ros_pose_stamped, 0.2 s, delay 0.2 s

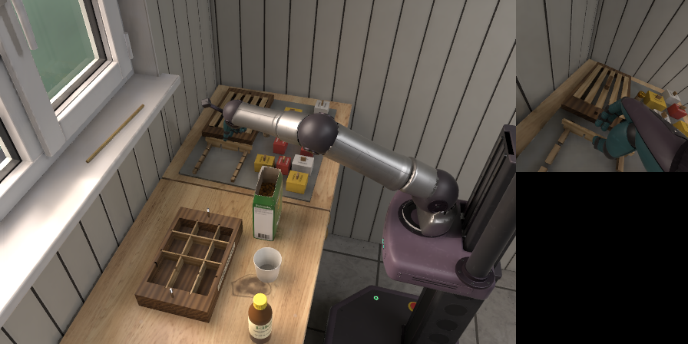R 721 -253 73, 31 -1 -95, -3 -100 0, 16, tips 15 31 124, 23 62 126, 6 62 125, -10 40 66, -21 39 60. Base. Camera 284 886 1052, 20 -70 -69, -96 -27 -1
pose: {position: {x: 0.7207, y: -0.2535, z: 0.0733}, orientation: {x: 0.987, y: -0.015, z: 0.158, w: 0.001}}
gripper: {position: 0.0156}
thumb: {thumb_x: 0.0151, thumb_y: 0.0314, thumb_z: 0.1243}
index: {index_x: 0.0234, index_y: 0.0622, index_z: 0.1257}
middle: {middle_x: 0.0062, middle_y: 0.0618, middle_z: 0.1252}
ring: {ring_x: -0.0098, ring_y: 0.0400, ring_z: 0.0656}
little: {little_x: -0.0212, little_y: 0.0390, little_z: 0.0595}
base: {forward: 0.0000, left: 0.0000, turn_left: 0.000}

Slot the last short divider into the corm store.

pose: {position: {x: 0.7172, y: -0.2568, z: 0.0481}, orientation: {x: 0.987, y: -0.010, z: 0.158, w: 0.000}}
gripper: {position: 0.0155}
thumb: {thumb_x: 0.0149, thumb_y: 0.0314, thumb_z: 0.1243}
index: {index_x: 0.0232, index_y: 0.0627, index_z: 0.1258}
middle: {middle_x: 0.0062, middle_y: 0.0617, middle_z: 0.1252}
ring: {ring_x: -0.0099, ring_y: 0.0400, ring_z: 0.0652}
little: {little_x: -0.0212, little_y: 0.0391, little_z: 0.0587}
base: {forward: 0.0000, left: -0.0001, turn_left: 0.000}
